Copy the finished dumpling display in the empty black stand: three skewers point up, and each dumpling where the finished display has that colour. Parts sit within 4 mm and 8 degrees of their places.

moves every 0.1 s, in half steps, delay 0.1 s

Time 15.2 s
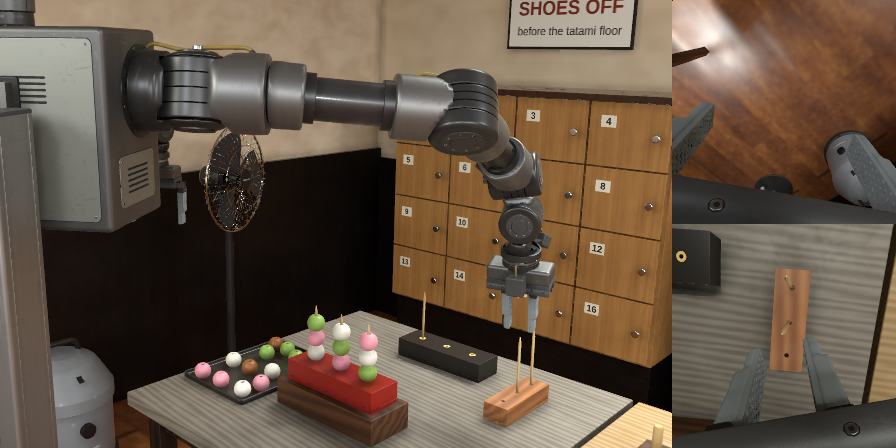C513 R582621574509598519590500456032e543519520 L393596671500600500401500514110e358564606

hold
R500510504498500499500
R503524508496500499500
R505542508494500500500
R507556505494500500500
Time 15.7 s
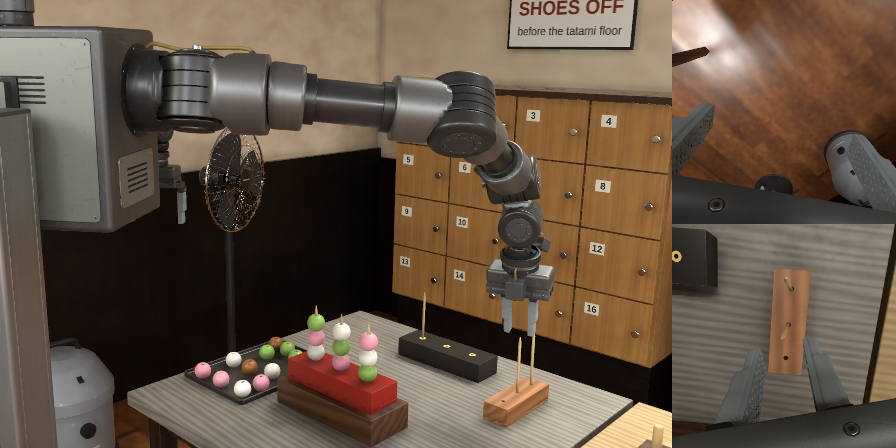C513 R583624575510598517590499456032e543520522 L393596671500600500401500514110e358564606

R505564504
R502566501
R500552500
R501536498
R501518498
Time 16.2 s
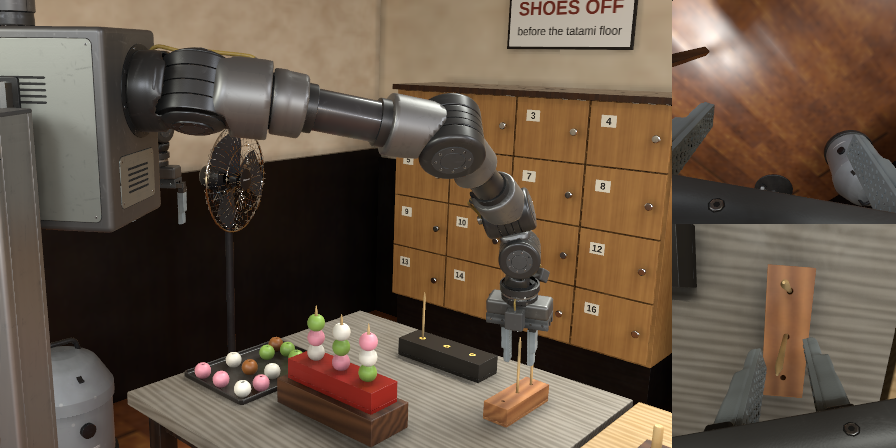C513 R584639575509598515590498456032e540530533 L394596671500600500401500514110e358564606

R500510500
hold
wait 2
R498500499498500499468
hold
hold
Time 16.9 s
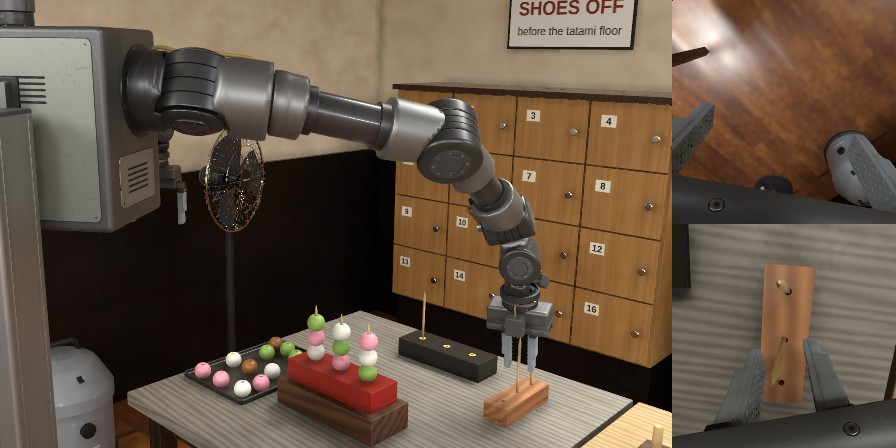C513 R584641575510598514590498456032e540531534 L393596671500600500401500514110e358564606

hold
hold
hold
R501492498
R501482498
